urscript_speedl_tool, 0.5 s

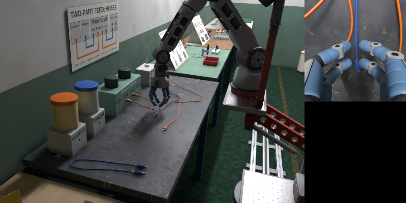R 59 599 1384, 1 100 0, 89 -1 -46, 12, tips 18 -14 146, 18 14 147, -18 14 147, -18 -14 147. Base. Camera 654, 1 39 92, 100 -4 0

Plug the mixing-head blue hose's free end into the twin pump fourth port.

speedl(in_tool([-0.026, 0.005, 0.052, 0.00, 0.00, -0.08]), a=5)
rq_move(231)
set_thumb([0.000, 0.000, 0.000])
set_index([0.000, 0.000, 0.000])
set_middle([0.000, 0.000, 0.000])
set_ring([0.000, 0.000, 0.000])
set_base([0.000, 0.000, 0.000])
